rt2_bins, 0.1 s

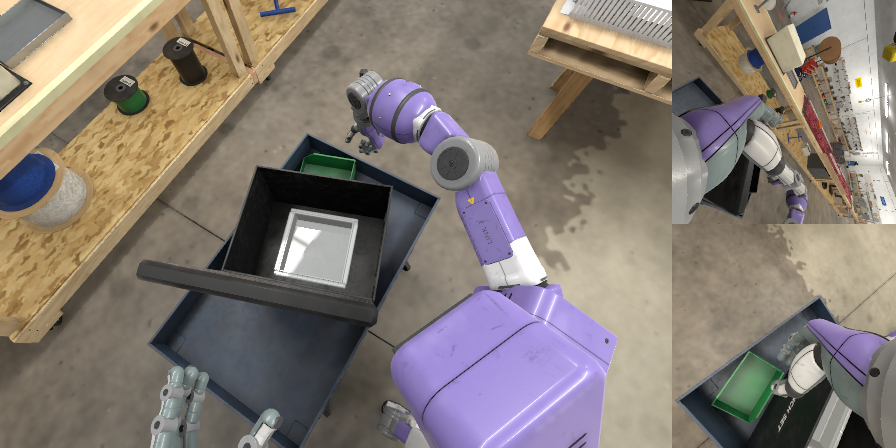R 590 -510 953, 53 20 -82, -77 -28 -57, 34, tips 15 22 124, 23 71 126, 6 71 125, -10 40 66. L 387 76 1442, 28 -96 0, -86 -25 44, 96, tips 15 12 123, 21 -106 124, 4 -106 125, -13 -107 122. Camera 303 -18 1762, 24 -29 -93, -85 -52 -6

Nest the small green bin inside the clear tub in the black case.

0 128 128 118 128 128 128 164 128 128 128 128 128 128 128 128 128 128 128 128 128 128 118 128 128 128 0 128 128 128 128 128 128 128 128 128 128 128 128
